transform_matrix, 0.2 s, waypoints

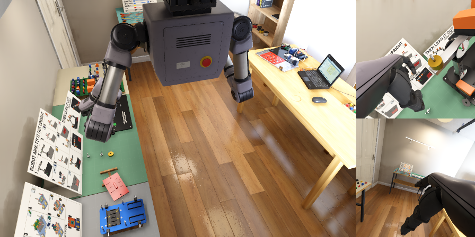R 473 -277 1246, 43 27 -86, 90 -22 38, 96, tips 15 -12 123, 26 105 124, 5 106 125, -16 106 122, -40 102 103. L 224 454 1055, -1 0 -100, -26 -97 0, 27, tips 15 -17 108, 23 -75 109, 5 -43 74, -11 -40 66, -27 -38 59. Base. Camera -835 262 1947, 70 -19 -69, -27 -96 0
right matrix: 0.089 0.898 0.431 0.473 0.937 -0.223 0.269 -0.277 0.338 0.380 -0.861 1.246; gripper: 0.096; thumb: 0.015 -0.012 0.123; index: 0.026 0.105 0.124; middle: 0.005 0.106 0.125; ring: -0.016 0.106 0.122; little: -0.040 0.102 0.103
left matrix: 0.966 -0.260 -0.008 0.224 -0.260 -0.966 0.000 0.454 -0.007 0.002 -1.000 1.055; gripper: 0.027; thumb: 0.015 -0.017 0.108; index: 0.023 -0.075 0.109; middle: 0.005 -0.043 0.074; ring: -0.011 -0.040 0.066; little: -0.027 -0.038 0.059
base: 0.000 0.000 0.000

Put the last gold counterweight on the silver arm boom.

right matrix: 0.090 0.897 0.432 0.473 0.937 -0.223 0.268 -0.277 0.337 0.381 -0.861 1.246
left matrix: 0.960 -0.280 -0.008 0.184 -0.280 -0.960 -0.001 0.455 -0.007 0.003 -1.000 1.005
